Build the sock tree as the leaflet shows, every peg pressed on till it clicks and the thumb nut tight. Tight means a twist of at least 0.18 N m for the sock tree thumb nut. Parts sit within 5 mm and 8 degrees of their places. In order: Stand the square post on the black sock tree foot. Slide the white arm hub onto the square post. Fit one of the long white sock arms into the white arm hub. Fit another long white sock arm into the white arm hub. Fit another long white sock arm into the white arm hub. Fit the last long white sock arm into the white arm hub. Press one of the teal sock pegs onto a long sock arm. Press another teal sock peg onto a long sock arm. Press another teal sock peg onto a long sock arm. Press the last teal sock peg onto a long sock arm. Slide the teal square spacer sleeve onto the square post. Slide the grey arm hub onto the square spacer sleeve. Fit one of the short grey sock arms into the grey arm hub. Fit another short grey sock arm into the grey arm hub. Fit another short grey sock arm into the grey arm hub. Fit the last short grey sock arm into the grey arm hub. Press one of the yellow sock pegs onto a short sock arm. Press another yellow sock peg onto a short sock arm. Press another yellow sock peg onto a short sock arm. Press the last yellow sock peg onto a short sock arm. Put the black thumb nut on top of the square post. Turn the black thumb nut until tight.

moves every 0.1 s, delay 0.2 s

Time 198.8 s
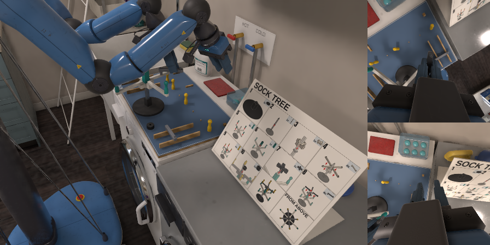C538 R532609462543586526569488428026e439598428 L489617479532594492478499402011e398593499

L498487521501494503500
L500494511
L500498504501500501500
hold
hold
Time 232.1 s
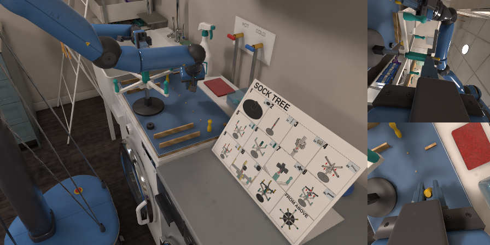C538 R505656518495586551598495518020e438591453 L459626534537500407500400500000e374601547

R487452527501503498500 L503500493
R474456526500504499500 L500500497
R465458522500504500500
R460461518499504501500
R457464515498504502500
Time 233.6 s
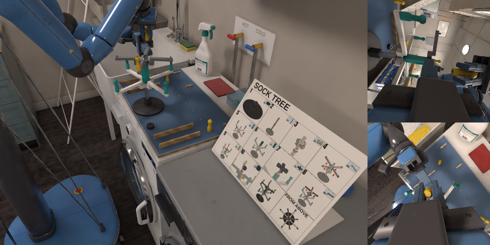C538 R460610536502589546600500495020e414601458 L461626530537500407500400500000e374601545

hold
R499500500
hold
hold
R501505499501501499500 L500498500
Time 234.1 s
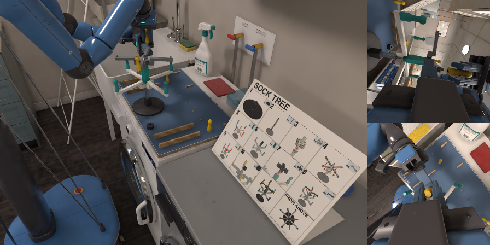C538 R460613536502589546600500495020e413602458 L461626530538500407500400500000e374601545

R501510498 L500497499
R501510499 L500497499
R500508500500500499500 L499497500
R500509500 L499496500
R499510500 L500496500
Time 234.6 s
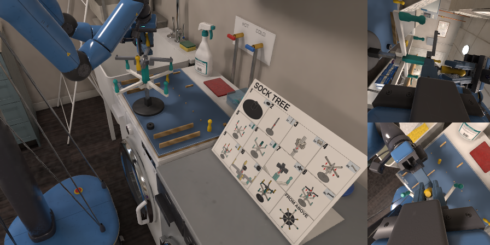C538 R461616535504588547600499494020e412603456 L461625530538501407500400500000e374602545

R500508500
R500506500
hold
hold
R499502499 L500499500
R499498498499500501515 L500502500
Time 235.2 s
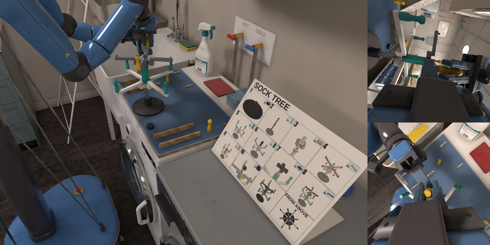C538 R461617536504588548600498494020e411604455 L461625530538501407501400499000e373602545

R499498499499500501511
R500499500
hold
hold
hold
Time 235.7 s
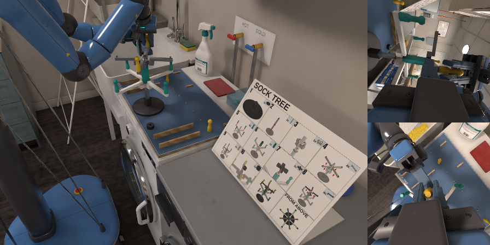C538 R460617535504588547600499494029e411603455 L462626530537500407500400500000e374601545

hold
hold
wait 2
R500483499 L493500515
R502467498 L488501529502500500500
R510462494501502499500 L492507531512499502500
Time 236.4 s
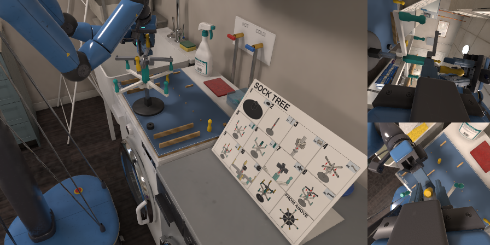C538 R460616535503588547600499494031e412603456 L461626530537500407500400500000e374601545

R519464489502504499500 L499515525523498504536
R530470480503507499500 L508522519528495505500
R538477472503509498500 L515526515529493505500
R543479469505510496500 L518526512530491505500
R544479470506511494500 L518525512529489504500
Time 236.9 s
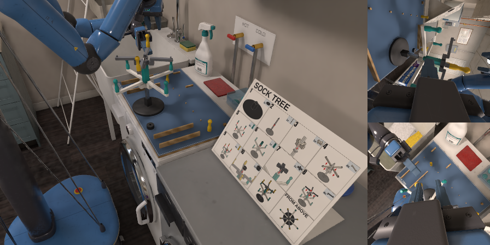C538 R471597529509586549599497486031e420599459 L460634545541534415507406466000e372601548

R545478472507514492500 L517522512528489504500
R546478473508515490500 L516520513528488504500
R546479472508514490500 L516519514529488504500
R545480472508513490500 L516519514529488505500
R541484475506511491500 L518519514529489505500
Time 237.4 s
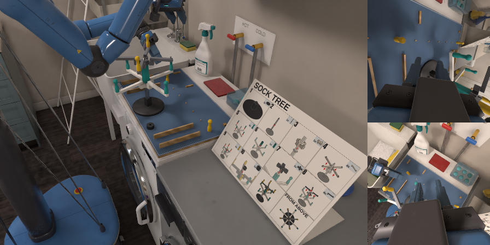C538 R496586512533577555592488462031e428598452 L470647552550574456526438426036e370604541

R536488479505509493500 L518519514529491504500
R528491486504507495500 L514518513526494503500
R519494491503504496500 L509516511523496503500
R510497496501502497500 L504512509518497502500
L501508506512499501500
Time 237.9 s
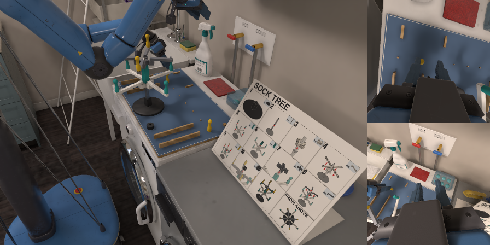C538 R516578501552565555582481445031e433596447 L479657560547588507542485411036e374604534

L499504503506500501500
L500501500
hold
hold
hold
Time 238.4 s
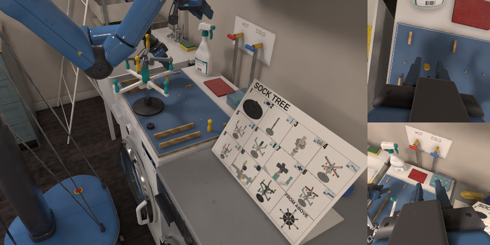C538 R517578501554564555581480444031e433596447 L480660562545587522544500410036e375603532

hold
L499512500
L499525500
L499528500
L499525499
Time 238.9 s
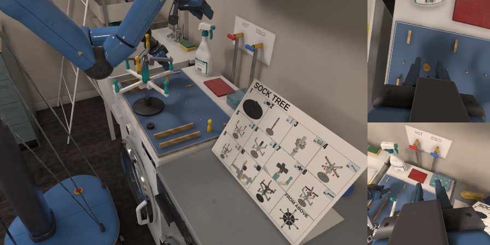C538 R517578501554564555581480444031e433596447 L480664562545587521544500410036e376603532

L499520500
L499514501500500500464
L499507501
hold
hold
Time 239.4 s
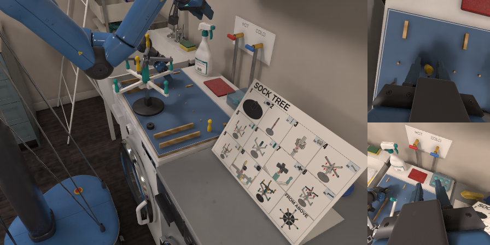C538 R517578501554564555581480444031e433596447 L479675562545587521544500410036e378602532

hold
hold
hold
hold
R491511498502497509500 L500483500500501500500
R483524496505494519500 L501466499499502500500
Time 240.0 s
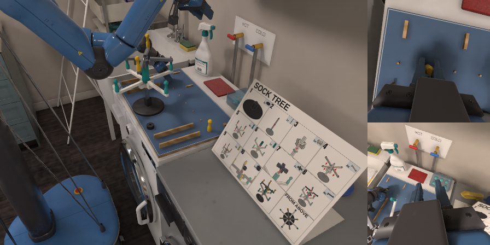C538 R517578501554564555581480444031e433596447 L479675562545587521544500410018e378602532

R482533495507492525500 L503454495498505500500
R482537495509492528469 L504448490496507500500
R481539495510493530500 L506445487496507500500
R480540496510494531500 L507444486496507500500
R479537498511495531500 L506445485496506500500
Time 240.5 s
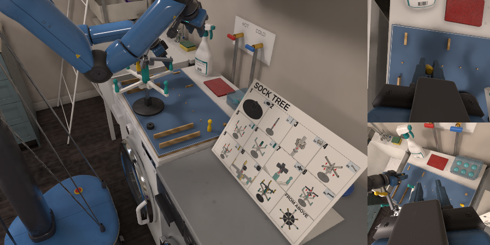C538 R509594499518572567587521455031e434597442 L480653559547587514536496407018e375603532

R478535498513497530500 L506446484497506500500
R477533498513498530500 L506446481497506500500
R477531497513499530500 L506447477497506500500
R479528497514500529500 L506449474497507500500
R482526497514502529500 L505452469497508500500
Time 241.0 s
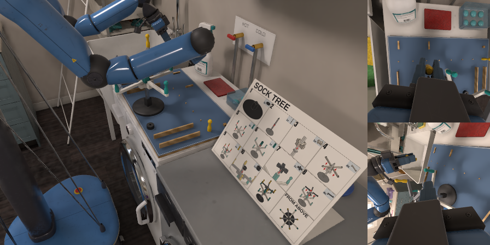C538 R497614498475551582560575472000e434598436 L484624550548588504525490404018e381600533

R485520499514503528500 L505459462499509499500
R487514502513503526500 L506466455500511499500
R492508503511503521500 L506475449502511500500
R495503505508503516500 L505485446504510500500
R494500512504502509500 L504501449506508501500
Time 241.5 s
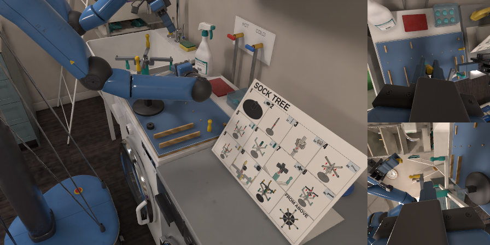C538 R488625497462510592511599494000e434598433 L487601529549587494508488401018e391595529

R491500518 L503513456506507501500
R492500518500500500500 L500520468505505500500
R494499516 L497523480504503500500
R495499513 L497519491
R497500508 L498514498
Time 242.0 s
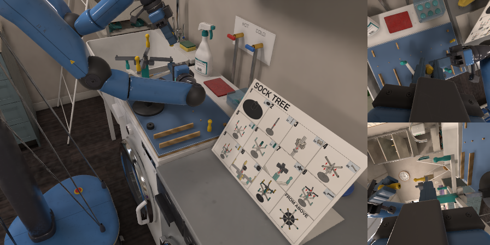C538 R485626505463500593500600500000e433599436 L488606506547588497495499400018e392593517

L500509500
L500505500
hold
L500500500
hold
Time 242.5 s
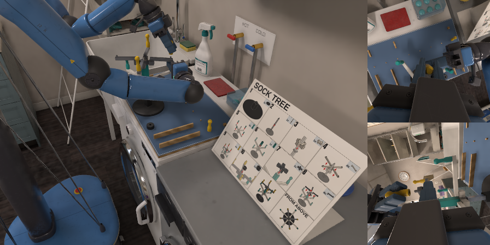C538 R484626508463500593500600500000e432599437 L488612505547588497494500400018e389595516

hold
R499499501 L499506501501500500500
R499498502 L498512501502500500500
R500498501 L498512500
R500498500 L500509499
R500497500501499500500 L501509499
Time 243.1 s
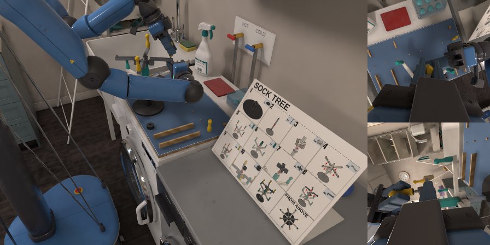C538 R483625508463500593500600500000e431599437 L488614505547588498494501400018e388596516

R501496500 L500511500
hold
L499507500
hold
hold
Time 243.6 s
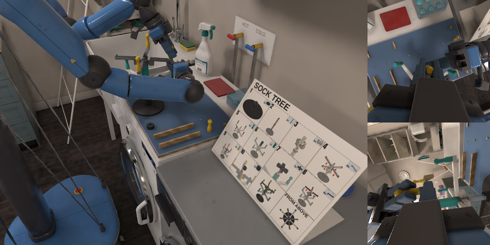C538 R484625508462500593500600500000e432599437 L488617505548588499494501400018e387597516

R500499499 L497502500
R500501499 L496499500500500501515
L497499500500500501512
hold
L500499499
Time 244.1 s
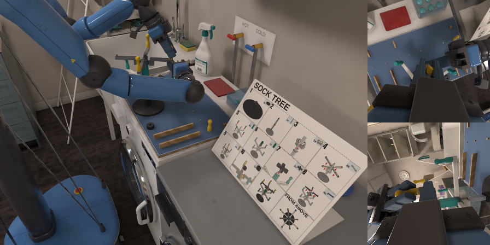C538 R484625508462500593500600500000e432598437 L487617505547588499494501400018e387597516

hold
hold
hold
hold
hold
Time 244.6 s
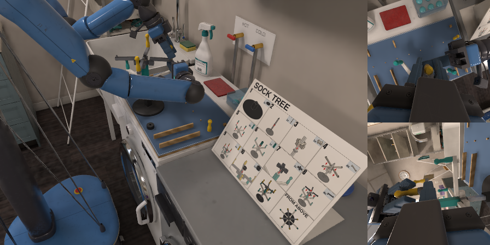C538 R484626508462500593500600500000e432598437 L487617504547588499494501400030e387597516

hold
R507501484498501499500 L500481501
R515503468495501497536 L500463503500499500500
R523510464486503491500 L498463516499496501500
R529519468477505486500 L495473533499492503500
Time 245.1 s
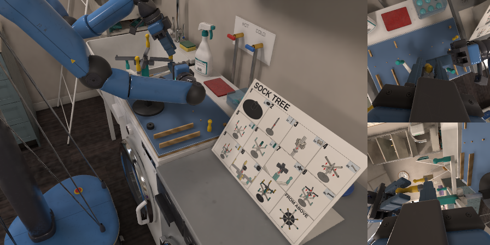C538 R486626503463502593501600498000e433598436 L487611505547588498495501400030e388596516

R531525473473507483500 L493486548499490503500
R532527477473508481500 L492496559499489502500
R529528479473508481500 L490502564499488502500
R527527480473508480500 L490504565500487501500
R526527478473508479500 L491503564501487500500
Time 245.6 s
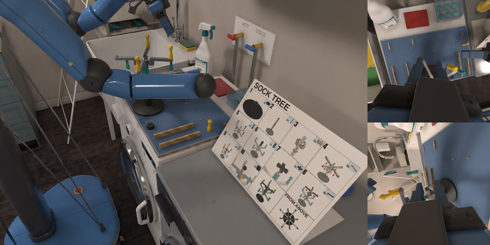C538 R502638487482550585526585455035e434598431 L484601528543590504511499401030e393593523

R527526476474507479500 L493501561502488499500
R528525475474506479500 L496500555502489498500
R528524475475506479500 L499501549502490498500
R525522479477505479500 L500502538502493499500
R519520485479503481500 L500501527502496499500
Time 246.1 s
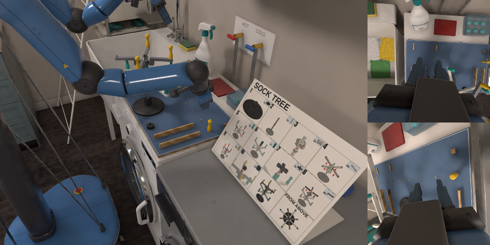C538 R518653474518585550542539418036e428601433 L480602562542589515533500406030e391594536

R512514491484502485500 L500499514
R506509496490501489500
R502504499495501494500
hold
hold
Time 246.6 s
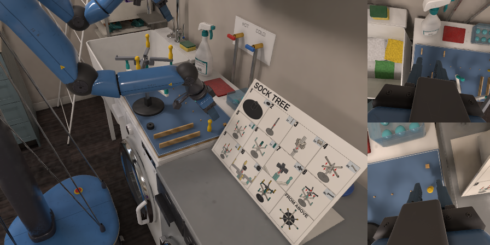C538 R526660467545587523544501410036e422604435 L480603572542589519538502408030e391593540

hold
hold
hold
R500513500
R500525500
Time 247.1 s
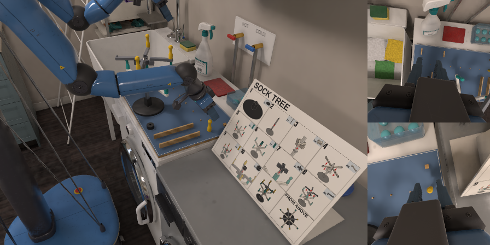C538 R526661467545586522544500410036e422604436 L481603571542589519538502408030e391593540

R499527500
R499523500
R499518500 L500500500
R500513500499500500464
R500507500
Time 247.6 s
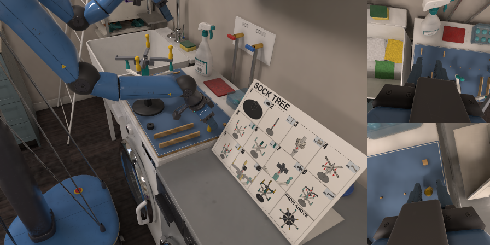C538 R526673467545587522544500410036e423603436 L481603571542589519538502408030e391593540

R499502500500500500500
hold
hold
hold
hold
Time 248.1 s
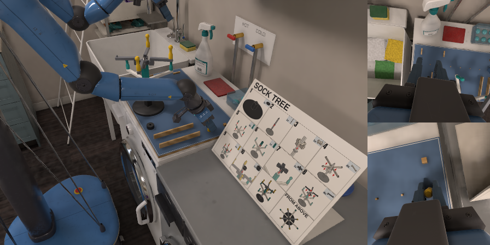C538 R526676467545587522544500410019e424603436 L481603571542589519538502408030e391593540

hold
R500481501
R499461502500499499500
R491451506500498498500
R481447511501496497500
R474448514500496497500
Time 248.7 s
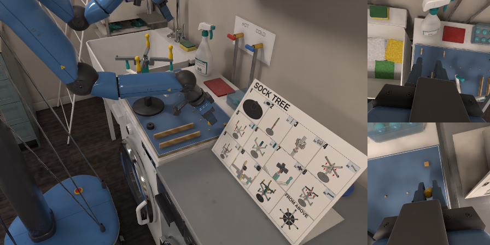C538 R525665468546586522544499410019e422604436 L481603571542589519538502408030e391593540

R469451517500496497500
R466454519500495498500
R463457520500495498500
R461458520499495498500
R459459521499495499500
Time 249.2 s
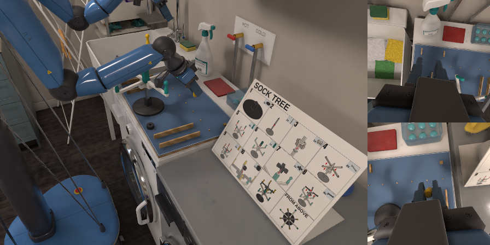C538 R509638477548584526551497414019e409609435 L480603571542589519538502408030e391593540

R459461524499495500500
R460463528499494500500
R461466534499495500500
R463469539500495500500
R468474545500495501500
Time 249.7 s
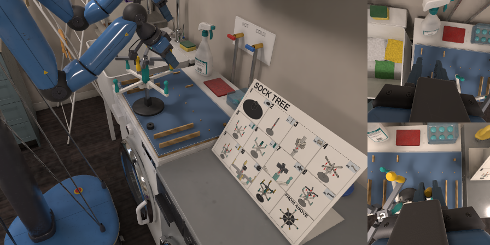C538 R487616490548583529559494420019e402610436 L480603571542589519538502408030e391593540

R473479550500496502500
R477486553500497502500
R481495551500497503500
R486505539501497503500
R491513526501497503500
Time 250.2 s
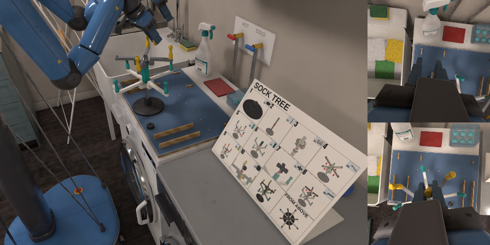C538 R471605516544584531565495424019e405607449 L481603571542589519538502408030e391593540

R496514513
R499511503
R499508499
R499505500
hold
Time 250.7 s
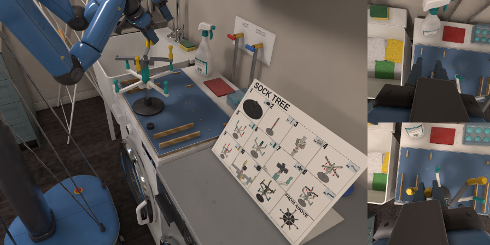C538 R468611526540585533567497426019e405606453 L481603571542589519538502408030e391593540

R500501500
hold
hold
hold
hold
hold
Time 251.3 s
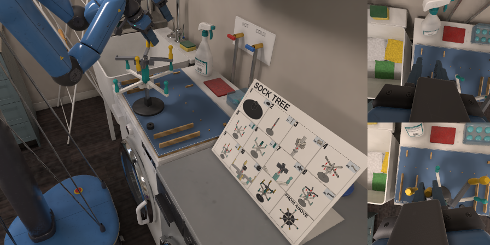C538 R468613526540585533567498426019e405606453 L481603571542589519538502408030e391593540

hold
hold
B496501501
B485501501
B470501500
B457500500
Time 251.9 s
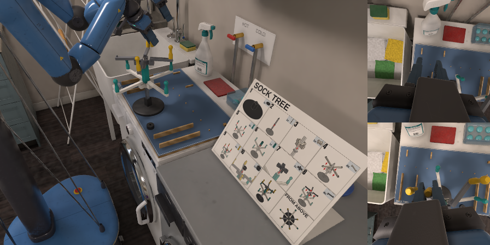C538 R467613526539586533567498426019e404606452 L480603571542589519539502408030e390593540

B449501500
B446501500
B449501500
B457500501
B470500501
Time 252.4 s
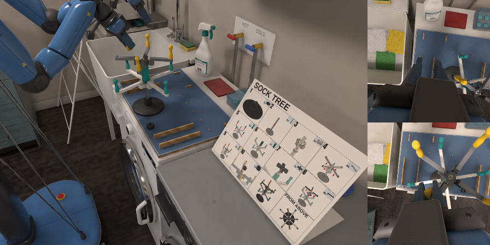C538 R442612514540585534567497426019e383606442 L455602559543588519539502408030e369593530

B486500500
hold
hold
hold
R498499499
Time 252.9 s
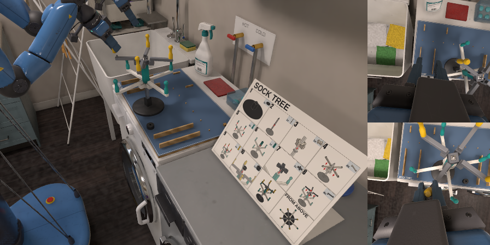C538 R433612510540585534567497426019e371606436 L446603555542588519539502408030e356593523

hold
hold
hold
hold
hold
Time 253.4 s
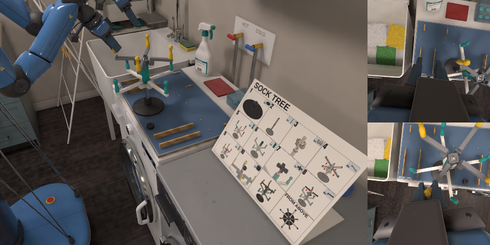C538 R433612510540585534567497426019e371606436 L446602555543588519539502408030e357593524

R501491500 L494505486493505498500
R500482499 L485508470485510495500
R500488499 L479511465479511492500
R502500499500501500500 L476515465475512491470
R502508499 L477520468472511490500
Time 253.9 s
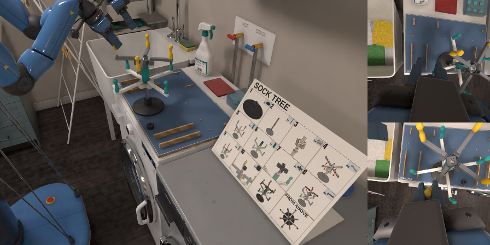C538 R434608510540585534567498426019e372605438 L443606547548588502529486405030e352596523

R501511500 L480522470471509489500
R501509501 L481523470470505489500
R501505500 L481524471470502490500
R500502499 L483523473470500490500
L485519475470497491500
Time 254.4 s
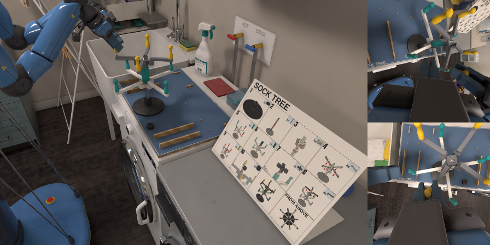C538 R435612510540586533567498426019e371606437 L431617530560564452508436424000e332606522

L488514478470493492500
L492510481471491493500
L498507483472489495500
L503503483474488497500
R500500500 L505501486479489498500
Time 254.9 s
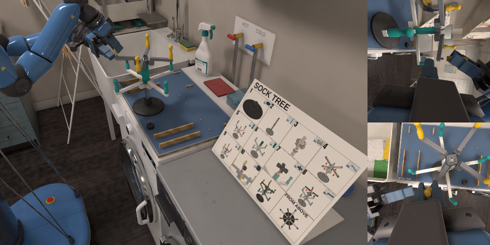C538 R435612509540585533567498426019e371606436 L425626518574520436501404471000e315611514

L507500489485491498500
L511499489492495499500
L515499488
L516499490
L514501492500500500500
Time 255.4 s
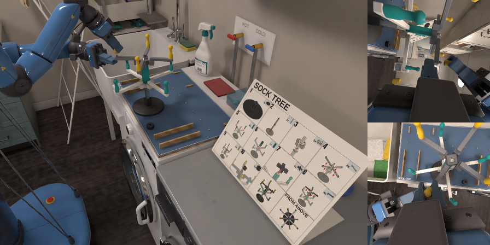C538 R435612509540585533567498426019e371606436 L430626510584500445500400500000e309612509

L510500494
L506500495
L502500497
hold
hold
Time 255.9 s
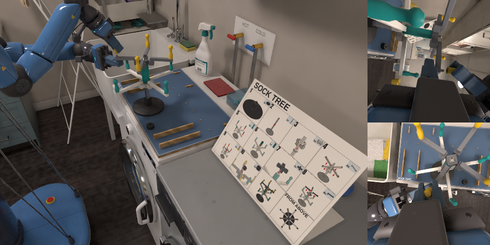C538 R435613510540586533567498426019e371606436 L436626507584500445500400500000e313611511

hold
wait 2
L500499499
R500500499 L500499498
hold
hold
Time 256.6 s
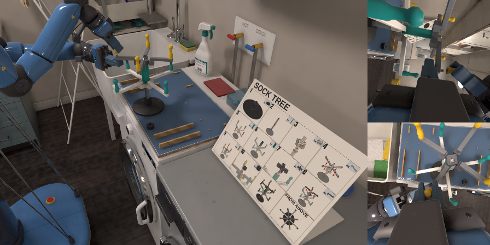C538 R435613510540585533567498426019e371606436 L436626507584500445500400500000e313611511

hold
R499504500499500499500 L499498500
R498508500498500498500 L499497499
R499510501 L499497499
R501509501 L499498500
R502509500 L500497500
